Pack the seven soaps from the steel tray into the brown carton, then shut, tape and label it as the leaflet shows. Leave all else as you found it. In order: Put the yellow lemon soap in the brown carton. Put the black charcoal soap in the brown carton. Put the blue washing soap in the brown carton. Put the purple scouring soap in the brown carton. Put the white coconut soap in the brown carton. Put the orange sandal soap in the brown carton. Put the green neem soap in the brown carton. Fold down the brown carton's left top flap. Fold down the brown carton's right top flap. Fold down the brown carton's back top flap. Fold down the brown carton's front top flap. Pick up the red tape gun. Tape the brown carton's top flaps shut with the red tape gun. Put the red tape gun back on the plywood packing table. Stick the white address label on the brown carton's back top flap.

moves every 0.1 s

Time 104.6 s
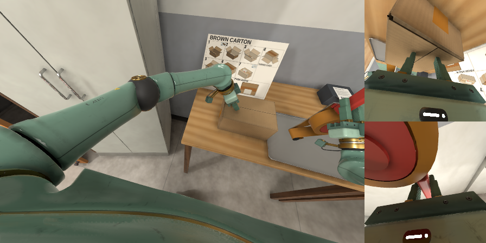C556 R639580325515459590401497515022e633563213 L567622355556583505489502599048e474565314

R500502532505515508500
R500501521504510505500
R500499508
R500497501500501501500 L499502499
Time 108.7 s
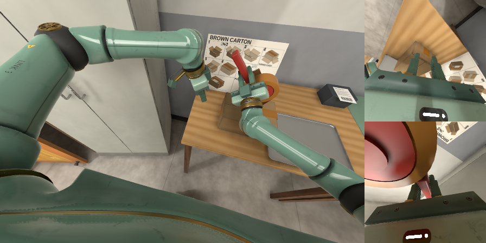C556 R559577360498468595432570522022e607590252 L520598344529595507476501597030e432540325

R461511511497500495500 L448491480497499509500
R462511510497500495500 L449492480497500509500
R464511510498500494500 L450493479497500509500
R464511510498500494500 L450493478498499509500
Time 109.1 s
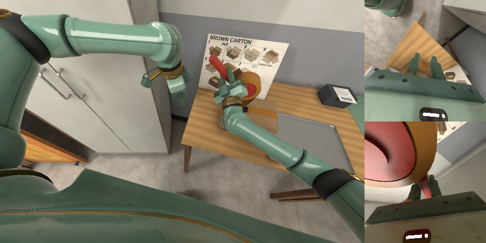C556 R545581364495472596440577520022e597593260 L501595337519598504475501597030e416534321

R463511511497500494500 L450492478498499509500
R463512511497500494500 L449492479497499509500
R464512511498500494500 L448492479497499509500
R465513510498500494500 L448492477497500509500
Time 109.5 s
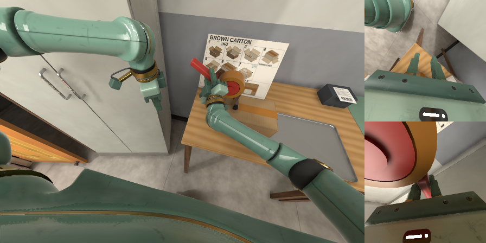C556 R528587370492477597452586516022e585594267 L477592327506600502473500596030e402529313

R467513508498500494500 L453492478498500508500
R469511507498500495500 L471495485498499505500
R472510507498500496500 L489498494
R475510508498500497500e476496509
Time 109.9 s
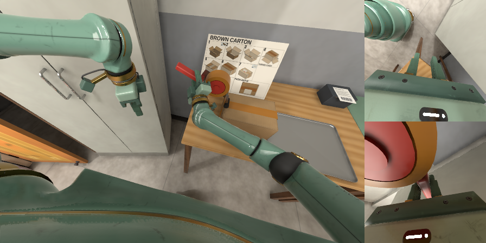C556 R514592374489481598461591513022e574594271 L464589321499600500473500596030e393528307

R478512507499500497500e478496508
R487513503499500496500
R497516500
R505515498
